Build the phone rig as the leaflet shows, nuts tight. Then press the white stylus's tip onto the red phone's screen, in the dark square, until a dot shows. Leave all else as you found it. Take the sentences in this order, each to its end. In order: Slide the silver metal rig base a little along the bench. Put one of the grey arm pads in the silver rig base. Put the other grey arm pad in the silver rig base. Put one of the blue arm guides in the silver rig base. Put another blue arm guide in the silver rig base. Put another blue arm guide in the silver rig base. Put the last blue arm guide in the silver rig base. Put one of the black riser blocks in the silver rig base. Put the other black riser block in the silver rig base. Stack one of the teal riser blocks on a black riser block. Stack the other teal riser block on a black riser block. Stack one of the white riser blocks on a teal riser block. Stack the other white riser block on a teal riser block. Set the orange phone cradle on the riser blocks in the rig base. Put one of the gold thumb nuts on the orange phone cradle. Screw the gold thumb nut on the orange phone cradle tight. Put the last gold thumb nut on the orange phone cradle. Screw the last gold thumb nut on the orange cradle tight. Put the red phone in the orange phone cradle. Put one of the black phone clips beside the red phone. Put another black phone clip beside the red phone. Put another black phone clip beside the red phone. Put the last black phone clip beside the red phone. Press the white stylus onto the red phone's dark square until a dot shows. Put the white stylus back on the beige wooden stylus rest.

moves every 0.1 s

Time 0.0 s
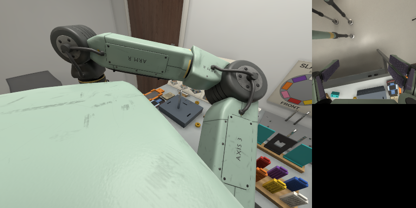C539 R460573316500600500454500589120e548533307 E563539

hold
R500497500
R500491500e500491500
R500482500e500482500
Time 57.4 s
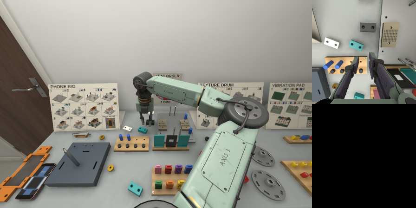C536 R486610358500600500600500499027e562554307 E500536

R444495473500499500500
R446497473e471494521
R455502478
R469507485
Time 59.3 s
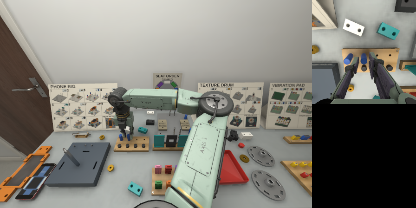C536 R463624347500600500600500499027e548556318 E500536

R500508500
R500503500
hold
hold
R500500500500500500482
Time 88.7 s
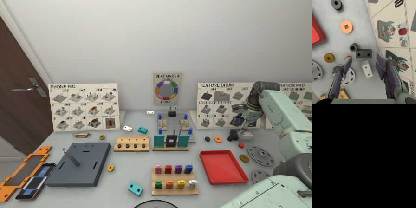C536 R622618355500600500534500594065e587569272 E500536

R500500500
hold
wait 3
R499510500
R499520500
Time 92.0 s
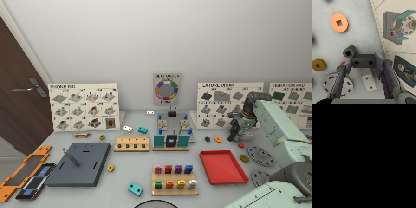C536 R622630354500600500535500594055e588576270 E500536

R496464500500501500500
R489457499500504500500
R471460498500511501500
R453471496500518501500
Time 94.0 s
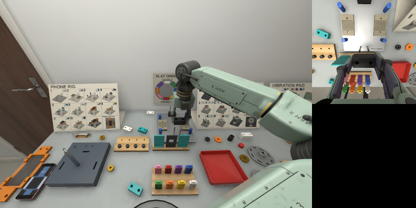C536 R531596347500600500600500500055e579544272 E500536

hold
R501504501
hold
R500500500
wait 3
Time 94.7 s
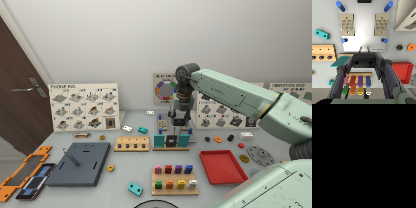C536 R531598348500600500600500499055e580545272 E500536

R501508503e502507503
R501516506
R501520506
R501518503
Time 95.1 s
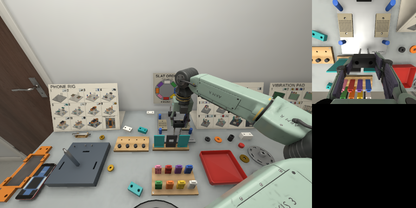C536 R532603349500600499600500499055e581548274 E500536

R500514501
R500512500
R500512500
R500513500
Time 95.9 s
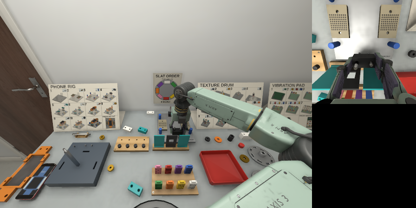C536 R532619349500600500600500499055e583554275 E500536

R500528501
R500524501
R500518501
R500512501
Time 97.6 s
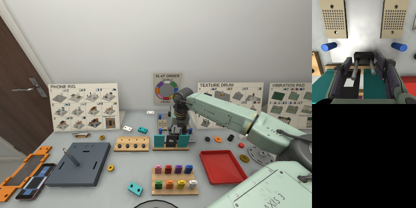C536 R532622349500600500600500499064e583556275 E500536

R494455497
R485453493e493481500
R469465488e495497510
R455482482e494502517
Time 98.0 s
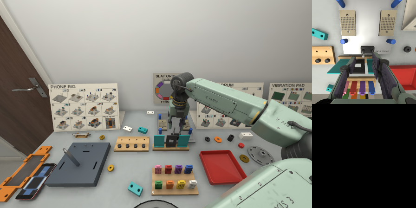C536 R526605347500600500600500499040e581550275 E500536

R449494479e491497519
R447495477e488492520
R446496477e488502527
R446497477e484502531
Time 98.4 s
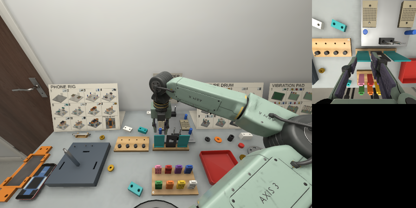C536 R505603338501600500600499499038e577549284 E500536

R446498478e479494530
R449500478e478498532
R460513483e483513532
R473525489e489517525
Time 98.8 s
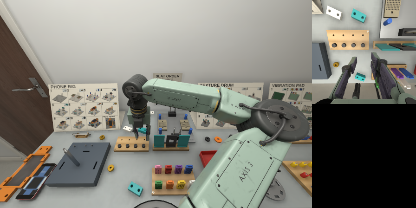C536 R485604330501600500600499499038e568549297 E500536

R487521495e495511513
R496506498
hold
R500499500
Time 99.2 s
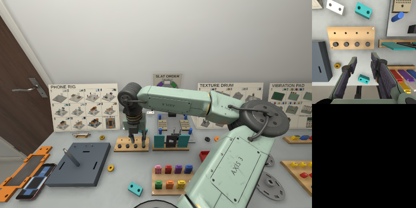C536 R481609328500600500600500499038e567552301 E500536

hold
hold
B499500500
B491500500
B477500500
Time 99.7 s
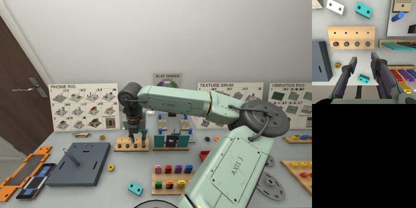C536 R481609328500600500600500499038e567552300 E500536

B461500500
B448500500
B442500500
B441500500
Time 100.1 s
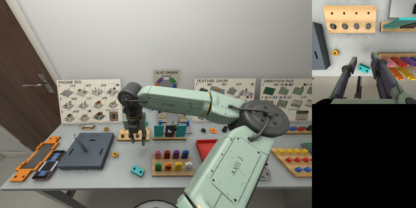C536 R481609328500600500600500500038e567552300 E500536

B446500500
B455500500
B470500501
B487500501
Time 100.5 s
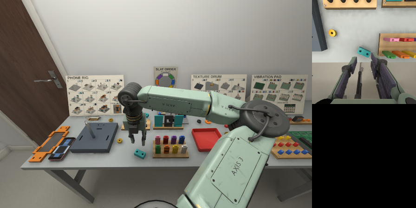C536 R481609328500600500600500499038e567552301 E500536

hold
hold
hold
hold
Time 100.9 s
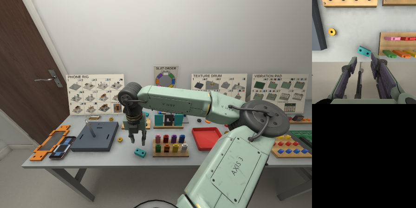C536 R481609328500600500600500499038e567552300 E500536

hold
hold
R500495500500490500503
R501490499500480500500
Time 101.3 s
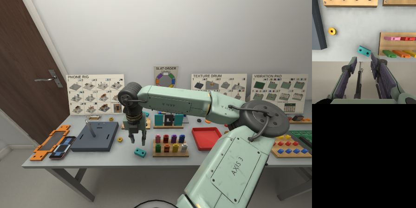C536 R481608328500600500600500504038e567552301 E500536

R501491499500470500500
R501495499500463500496
R500499499500460500500
R500503499500459500500
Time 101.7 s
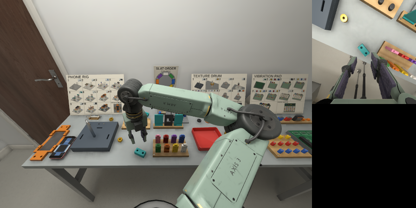C536 R481605328500600500586500551037e567558303 E500536

R500509499500459500500e501510503
R501515499500460500500e502507500
R502522499500471500500
R501528499500482500500
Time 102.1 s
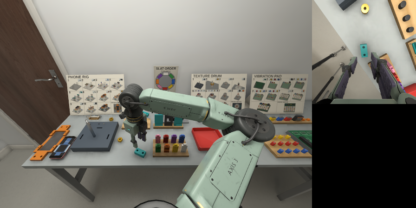C536 R482611327500600500549500587037e568563304 E500536

R500526500500491500500
R500520500
R500510500
hold
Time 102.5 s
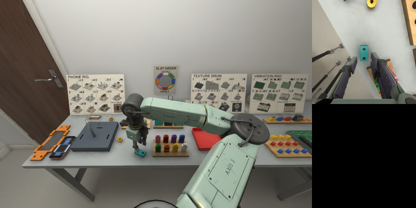C536 R482620327500600499542501591037e569568304 E500536

hold
hold
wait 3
R499510501
R498520501
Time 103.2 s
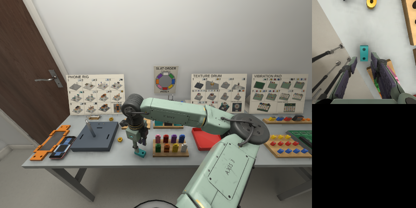C536 R481621327500600500542500591037e569568305 E500536

R498527500
R499526500
R500522500
R500518500
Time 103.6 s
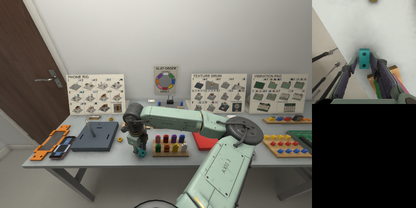C536 R481631327500600500542500591037e569573306 E500536

R500511500
hold
hold
hold
R500499500500500500481
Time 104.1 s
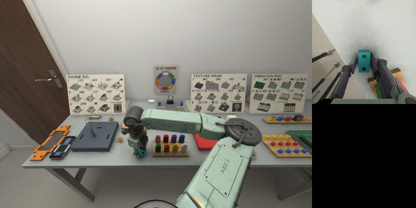C536 R481634327500600500542500591037e569574306 E500536

hold
R500500500
hold
hold
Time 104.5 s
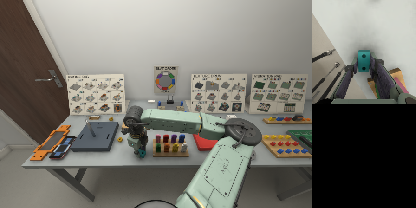C536 R481634327500600500542500591028e569574306 E500536

hold
hold
hold
hold
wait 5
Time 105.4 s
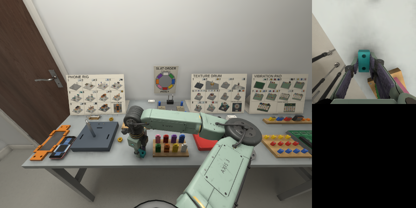C536 R481634327500600500542500591027e569574306 E500536

R500495500
R501484500
R502470502
R503459504
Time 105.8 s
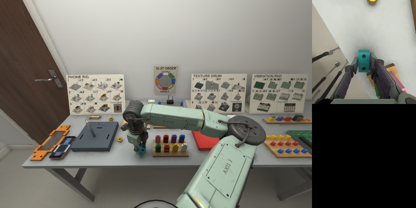C536 R481625328500600500542500591027e569571305 E500536

R507454510e500482496
R513454518
R520461528e503479490
R525471536e504475487
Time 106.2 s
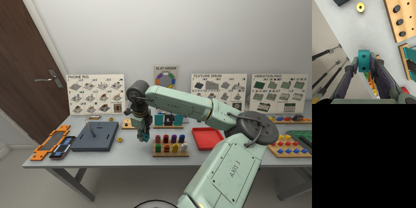C536 R488608336500600499542501591027e570563302 E500536

R529479541e503483490
R531486543e502494495
R532490545
R532491545
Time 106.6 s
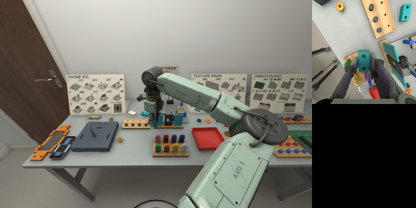C536 R500602354499600499542501591027e570559300 E500536

R531491545
R531491544e493490504
R531493543e491485504
R529495541
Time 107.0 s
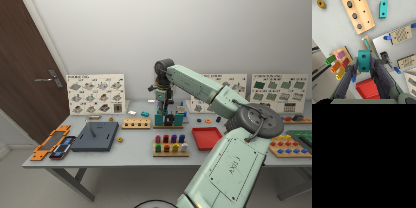C536 R511599369499600499542502591027e568556302 E500536

R522496531
R511495517
R504495507
hold
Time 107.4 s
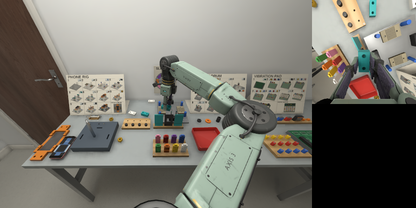C536 R517597378500600500542500591027e565555304 E500536

hold
hold
hold
B502500500
B509500500
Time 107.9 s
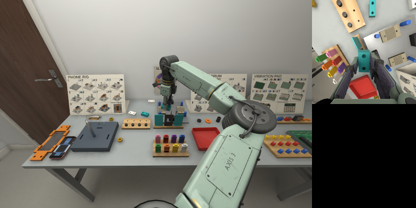C536 R517597378500600500542500591027e565555304 E500536

B523500500
R500501501 B539500500
B551500500
B558501500
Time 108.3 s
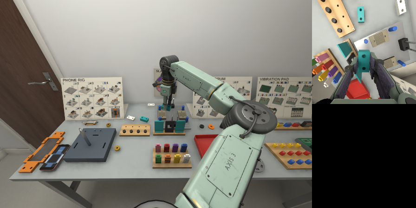C536 R517597378500600500542500591027e565555301 E500536

B559501499
B554500499
B543500500
B527500500
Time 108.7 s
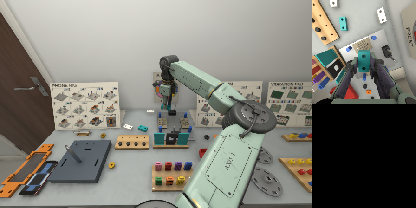C536 R517597378500600499542501591027e565555302 E500536

hold
hold
R500498499501500500500
hold
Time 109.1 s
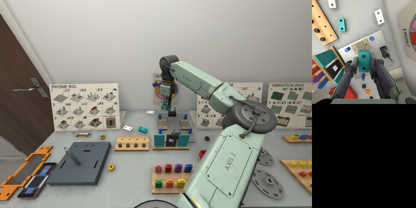C536 R517597378500600500542500591027e565555304 E500536

R500501501
hold
hold
hold
R501499501
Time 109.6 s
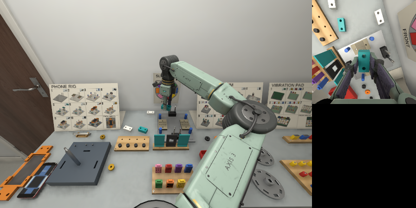C536 R517597378500600500542500591027e565555304 E500536

R505494507500496500500
R510488514500492500500
R517489524500487500500
R523493531500483500500
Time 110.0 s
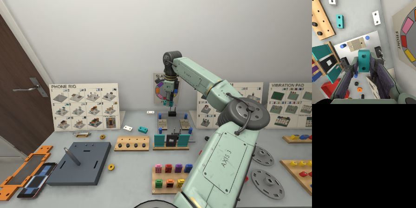C536 R522593385499600499530501596027e563554306 E500536

R526498535500481500500
R526500535501481499500
R523504531501483499500
R518509524501487499500
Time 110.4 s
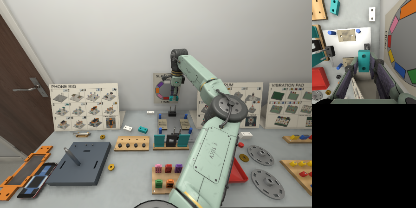C536 R532593398499600499505501600027e555556314 E500536

R511514514501492499500
R504515505
R501510501
hold
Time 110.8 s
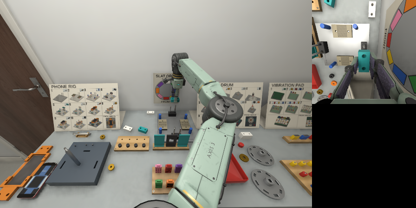C536 R534598401500600500500500600027e554559315 E500536

hold
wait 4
R497508499
R495517499
R495521500
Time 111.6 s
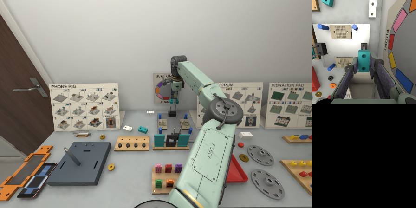C536 R533603400500600500500500600027e555560315 E500536

R497518500
R498515500
R499513500
R500512500
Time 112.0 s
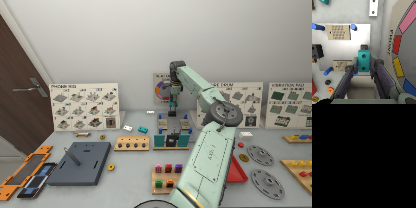C536 R532609400500600500500500600027e556563315 E500536

R500512500
R500518500
R500524500
R500525499
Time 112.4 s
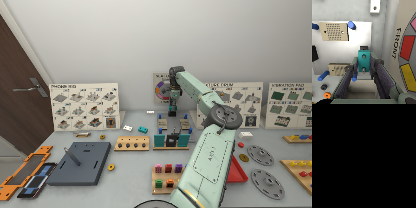C536 R532617400500600500500500600027e558567315 E500536

R500522500
R500517500
R500513500
hold
